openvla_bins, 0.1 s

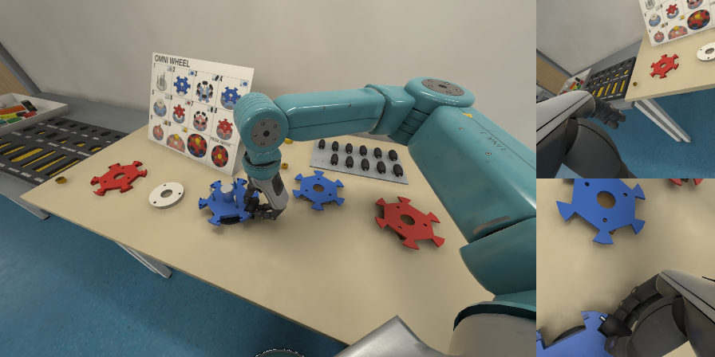R -33 63 423, -54 44 72, 75 64 17, 20, tips 16 29 124, 24 63 126, 7 63 125. L -483 125 37, 0 72 70, 38 64 -66, 96, tips 15 12 123, 21 -106 124, 4 -106 125. Base. Head -23 44. Camera 383, 0 -72 -70

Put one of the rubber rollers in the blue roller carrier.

128 128 128 128 128 128 12 128 128 128 128 128 128 128 128 128 128 128 128 128 128 128 255 128 128 128 128 128 128 128 128 128 128 128 128 128 128
